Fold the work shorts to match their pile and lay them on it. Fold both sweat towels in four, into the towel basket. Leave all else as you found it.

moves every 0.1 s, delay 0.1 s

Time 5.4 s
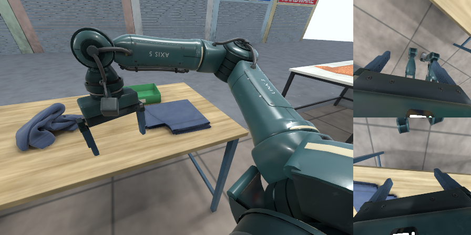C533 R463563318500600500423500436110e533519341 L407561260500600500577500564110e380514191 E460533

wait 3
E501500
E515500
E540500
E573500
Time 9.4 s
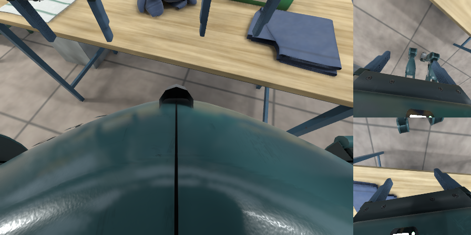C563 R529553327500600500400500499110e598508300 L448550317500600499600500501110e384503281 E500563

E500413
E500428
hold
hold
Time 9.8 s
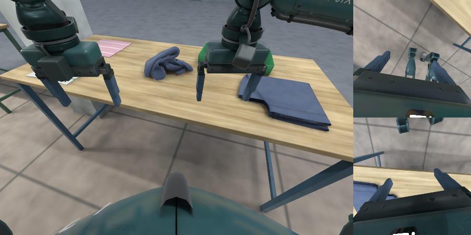C545 R529559322500600500400500499110e598514295 L448556313500600499600500501110e384509276 E500544

hold
hold
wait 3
R500499500 L500499500
R500494500e500495500 L500495500e500495500
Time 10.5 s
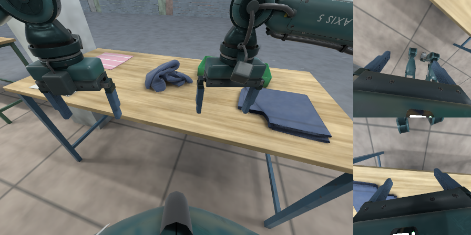C542 R529560322500600500400500499110e598515295 L448557312500600499600500501110e384510276 E500542

R500488500e500488500 L500488500e500487500
R500482500e500481500 L500481500e500481500
R500477500e500478500 L500476500e500478500
R500473500e499476500 L500473500e501477500
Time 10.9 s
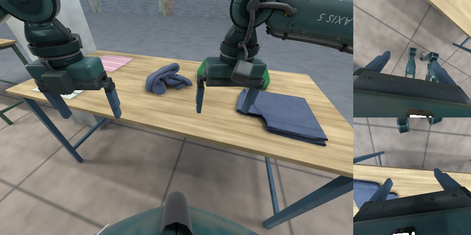C542 R529559322500600500400500499110e598516295 L448557312500600499600500501110e384511276 E500542

R500473500e499476500 L500474500e501477500
R500477500e500478500 L500478500e500478500
R500479500e500478500 L500479500e500478500
R500480500e500479500 L500479500e500479500
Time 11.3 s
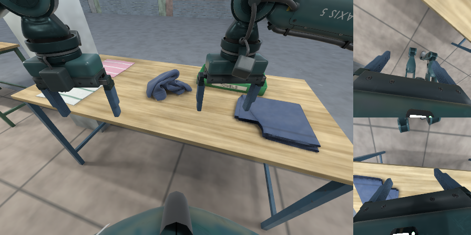C542 R529558322500600500400500499110e597516295 L448556312500600499600500501110e384511276 E500542

R500480500e500479500 L500479500e500479500
R500480500e500479500 L500480500e500479500
R500479500e500479500 L500479500e500479500
R500479500e500479500 L500478500e500479500
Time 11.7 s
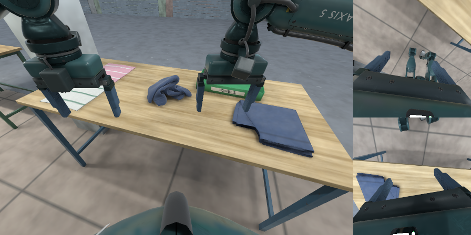C542 R529558322500600500400500499110e597516295 L448556312500600499600500501110e384511276 E500542

R500478500e500479500 L500478500e500479500
R500479500e500479500 L500480500e500479500
R500481500e500480500 L500482500e500479500
R500486500e501482501 L500486500e499481501
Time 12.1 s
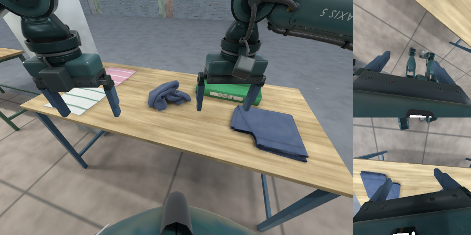C542 R529558322500600500400500499110e597516295 L448556312500600499600500501110e384511276 E500542

R500493500e501489501 L500492500e500489501
hold
hold
hold
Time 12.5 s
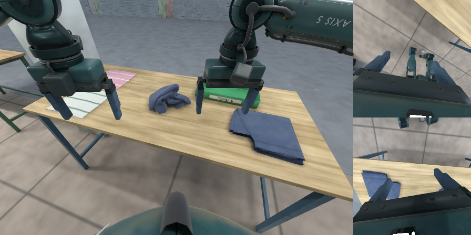C542 R529560322500600500400500499110e598515295 L448558312500600499600500501110e384510276 E500542

L500499500
hold
B501501499
B504504497
B508509495
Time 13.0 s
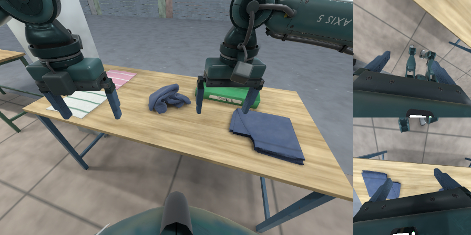C542 R529560322500600500400500499110e598515295 L448557312500600499600500501110e384510276 E500542

B513514492
B517518489
B521522486
B524525484
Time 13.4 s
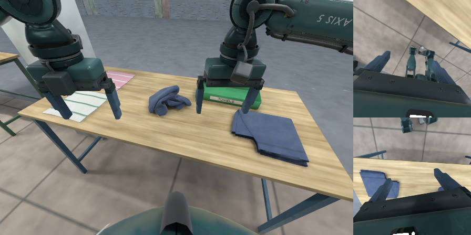C542 R529560322500600500400500499110e598515294 L448557312500600499600500501110e384510274 E500542

B527528482
B530531480
B533534478
B535536477
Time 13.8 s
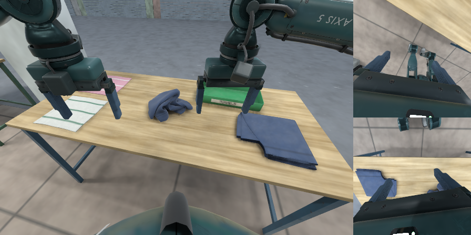C542 R529560322500600500400500499110e599515294 L448557312500600499600500501110e385510273 E500542

B536537477
B536538476
B536538475
B536538475
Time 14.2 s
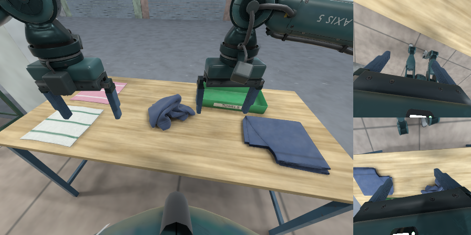C542 R529560322500600500400500499110e599515294 L448557312500600499600500501110e385510273 E500542

B536537477
B535535478
B534534478
B531532479
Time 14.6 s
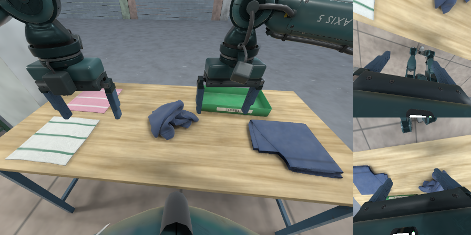C542 R529560322500600500400500499110e599515294 L448557312500600499600500501110e385510273 E500542

B528530481
B525526483
B522523485
B518519488
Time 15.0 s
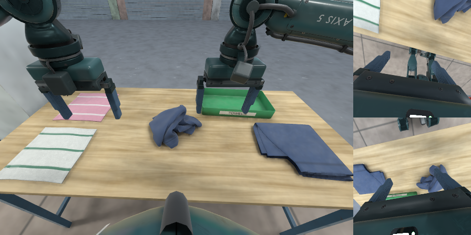C542 R529560322500600500400500499110e599515294 L448557312500600499600500501110e385510274 E500542

B514515491
B510510494
B505506496
hold
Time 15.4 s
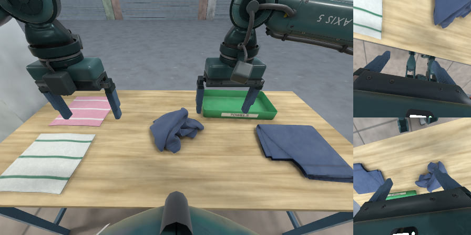C542 R529560322500600500400500499110e598515294 L448557312500600499600500501110e384510275 E500542

hold
hold
hold
hold
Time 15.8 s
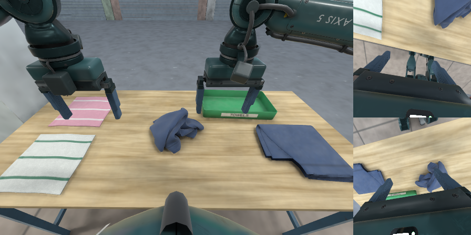C542 R529560322500600500400500499110e598515295 L448557312500600499600500501110e384510276 E500542

hold
R501502502500503500500 L503503502500502500500
R503504504500507500494 L506507504500505500495
R504507507500512500500 L510512507500509500500
R505509508500515500491 L512515510500511500495
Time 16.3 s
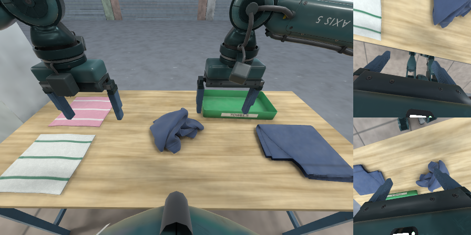C542 R529560323500600500400500504108e598516295 L449559313500600499600500498106e384511277 E500542

R506510509500516500500 L514517510500512500500
R506510509500516500496 L514517510500512500497
R506509509500516500500 L514516510501512500500
R505509509500517500496 L514517510501512500496
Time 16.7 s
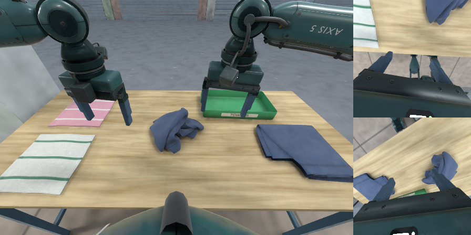C542 R532564326500600500403500526095e599517295 L455565317500600499598500481098e389512283 E500542

R505509510500517500500 L514517510500512500500
R506510509500516500496 L513517510500512500497
R506510509501516500500 L514516510500512500500
R506509509501516500496e502500499 L514516510500512500497e512504512
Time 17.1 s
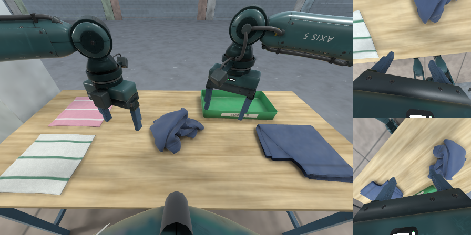C542 R534568330500600499413500549088e599519295 L460572321500600499593500464091e394515289 E500542

R505509509500516500500 L514516510500512499500e512504511
R505509509500516500496 L513517510501512500496
R505510509500516500500 L513517510501512500500
R506509510500517500496 L514517510500512500497
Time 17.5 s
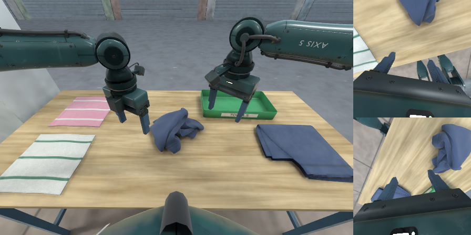C542 R536573334500600500426500568080e600520295 L466579326500600500585500448084e399517295 E500542

R506509509500517500500 L514516510500512500500
R506510509500516500496 L514516510500512500497
R506510509500516500500 L513516510501512500500
R506509509500516500496 L513516510501512500496
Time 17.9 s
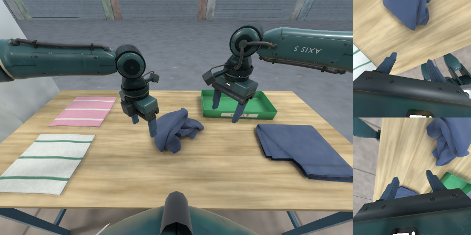C542 R539577338500600500445500584072e600521295 L472586330500600499575500434078e405521300 E500542

R505509509501516500500 L514517509500512500500
R505509509501516500496 L514517510500512499497
R506509509500516500500 L513516510500512499500
R506509509500516500496 L513516510501512500497
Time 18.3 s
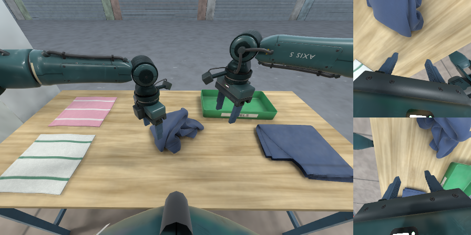C542 R541581342500600500467500594064e600523296 L478594334500600499562500421072e411526304 E500542

R505510509500516500500e499500501 L514516510501512500500e517507507
R505510510500516500496 L514517510500512500496e517507507
R506509509500516500500 L514516510500512500500
R506509509500516500496 L514516509500512500497
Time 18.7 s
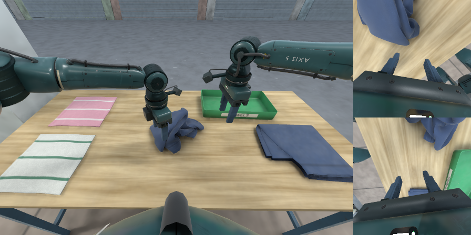C542 R544585346500600500490500599056e599524296 L483600338500600500547500412065e418529307 E500542

R506509509501516500500 L513516510501512500500
R505509509501516500500 L513516510501511500500
R504508507500513500500 L511513508500509500500
R503506505500509500500 L508509505500507500500
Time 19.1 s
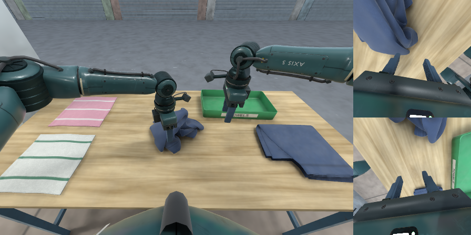C542 R546589349500600500514500599052e599526297 L489607343500600500531500405062e425534309 E500542

R502503503500505500500 L504505503
L501502501501501500497
L500500500500500500497
hold
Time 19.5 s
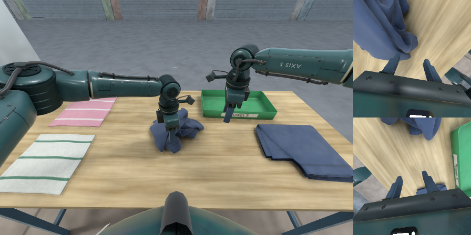C542 R547590351500600500523500597052e599527298 L491610344500600500525500403059e428536310 E500542

hold
hold
L501506499500501500500
L502514499500502500492
L503523498500504500500
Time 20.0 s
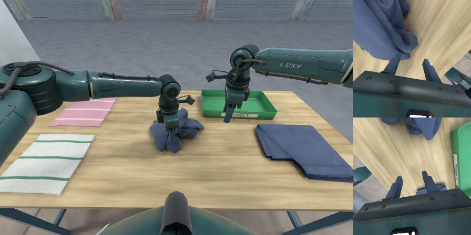C542 R547590351500600500522500597052e599526298 L491611344500600500524500403059e428537310 E500542

L504527498500505500497
L504530498500504499500e507513501
L503529499e508512501
L502524500501501500500e505513500
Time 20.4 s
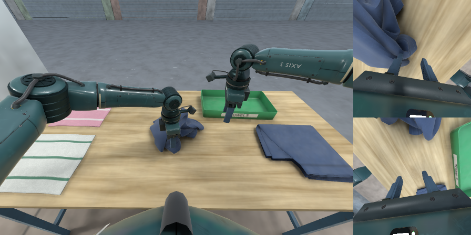C542 R547590351500600500522500597052e599526298 L493622343500600499518499402047e430543311 E500542

L501518499e504510500
L500510499e501506500
hold
hold
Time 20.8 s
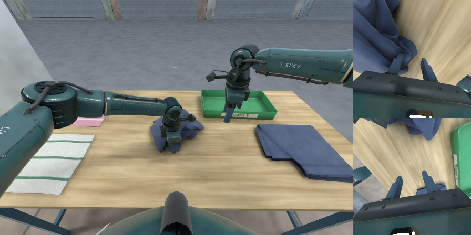C542 R547590351500600500522500597052e599526297 L493629343500600500517500402047e432546311 E500542

hold
hold
L500502500
L500504501
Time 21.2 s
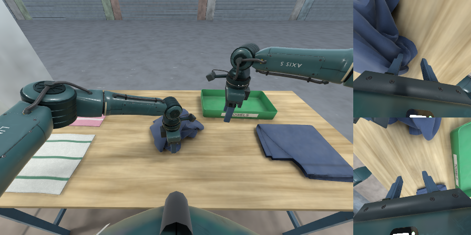C542 R547590351500600500522500597052e599526297 L493629343500600500518500402047e432546311 E500542

L500505500
L500506500
L500506500
L500506500
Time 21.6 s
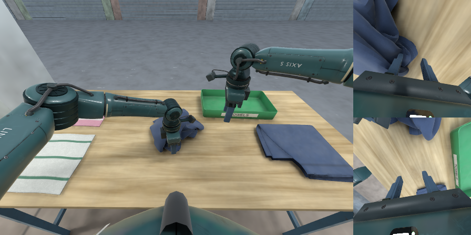C542 R547590351500600500522500597052e599526298 L493631343500600500518500402047e432547311 E500542

L500506500
L500507500
L500507500
L500507500
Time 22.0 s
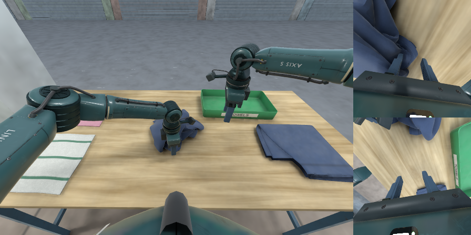C542 R547590351500600500522500597052e599526298 L493634343500600501518500402047e433549310 E500542

L500507500
L500508500
L501509499
L500500500
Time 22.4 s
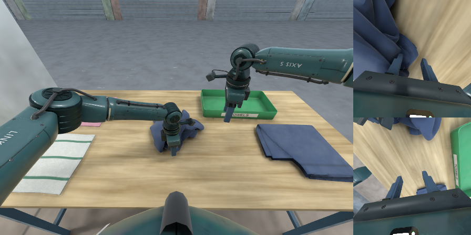C542 R547590351500600500522500597052e599526298 L493635344500600501518501402047e433550311 E500542

L500498499
hold
hold
hold
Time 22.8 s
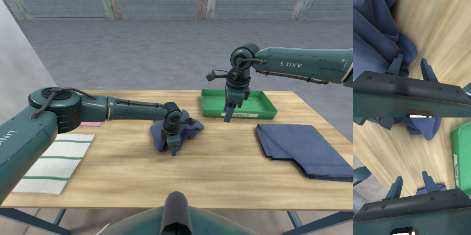C542 R547590351500600500522500597052e599526298 L493634343500600501518501402048e433550310 E500542

hold
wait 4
L500502499
L500503499
hold
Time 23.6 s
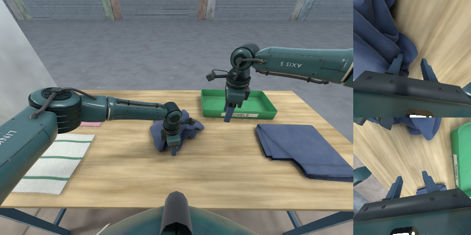C542 R547590351500600500522500597052e599526298 L493635343500600501518501402048e433550310 E500542

L500503500
hold
L501503499
hold
L500504499499500500492
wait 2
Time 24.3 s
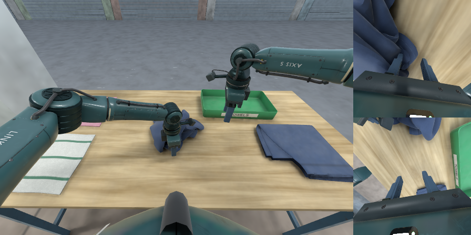C542 R547590351500600500522500597052e599526298 L493635343500600501518501402046e433550310 E500542

hold
L500503498499501500492
hold
L500503498499500500492
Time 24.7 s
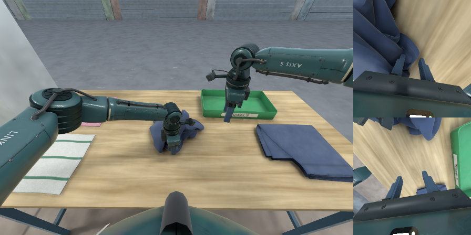C542 R547590351500600500522500597052e599526298 L493635343500600501518501402032e433550310 E500542

hold
L500503499499500500497
hold
L500504498498500500493
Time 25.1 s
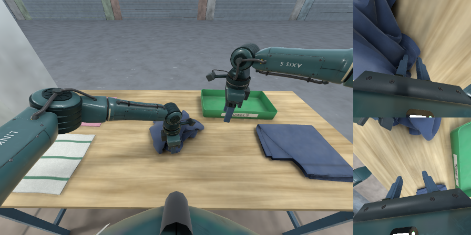C542 R547590351500600500522500597052e599526298 L493635344500600501518501402022e433550310 E500542

hold
L500504498499500500492
hold
L500503498499501500495
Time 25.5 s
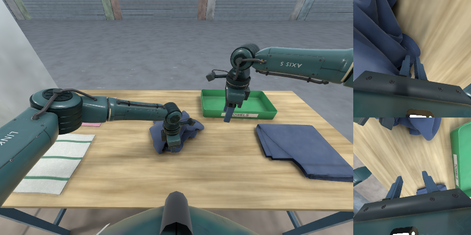C542 R547590351500600500522500597052e599526298 L493635344500600501518501402010e433551310 E500542

L500504498499501500495
L500504498
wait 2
L500503498
hold
L500504498
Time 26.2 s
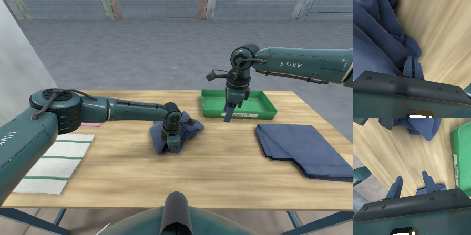C542 R547590351500600500522500597052e599526298 L493635344501600501517501402003e433551310 E500542

hold
hold
hold
hold
L500503498
hold
L500504498
hold
hold
hold
hold
hold
hold
hold
L500503498
hold
L500504498
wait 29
L500502498
L499498497
L498492495
L495484494
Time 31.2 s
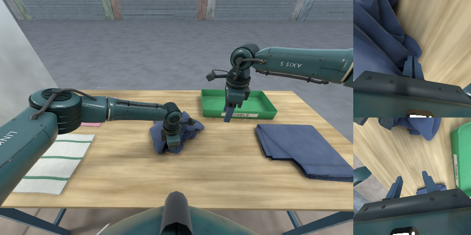C542 R547590351500600500522500597052e599526297 L493635343501600501517501401003e432550310 E500542

L492478493
L488477492
L485479491
L483480491
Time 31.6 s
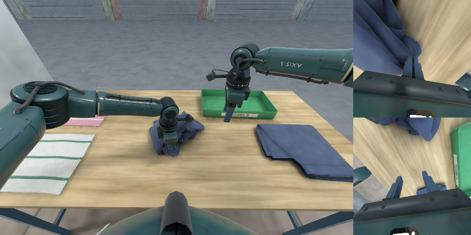C542 R547590351500600500522500597052e599526297 L490627340501600501517501401003e427545310 E500542

L482480491e480484496
L482479491
L483480491
L483480490
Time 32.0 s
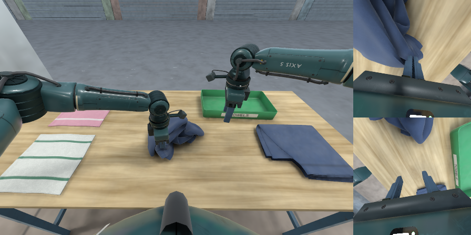C542 R547590351500600500522500597052e599526297 L483618336501600501517501401003e418539308 E500542

L482480490
L482480491
L482480491
L483480491
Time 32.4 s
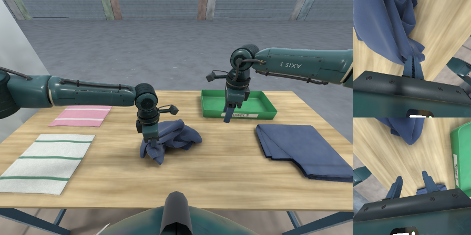C542 R547590351500600500522500597052e599526297 L475610332501600501517501401003e409535304 E500542

L483480491
L486484492
L490489494e493492494
L495494497499500501500
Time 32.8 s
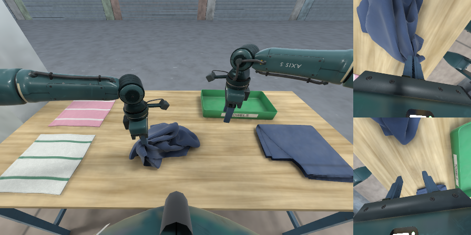C542 R547590351500600500522500597052e599526298 L469602329501600501517501401003e401531300 E500542

hold
hold
hold
hold
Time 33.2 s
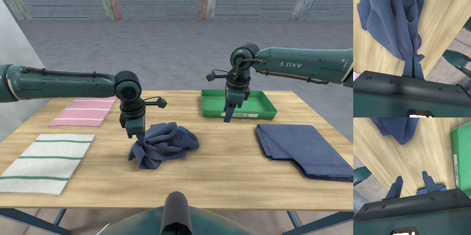C542 R547590351500600500522500597052e599526297 L467600328500600500517500401003e401529299 E500542

hold
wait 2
R493505497500501500497
R486512495
R477519491500502500497
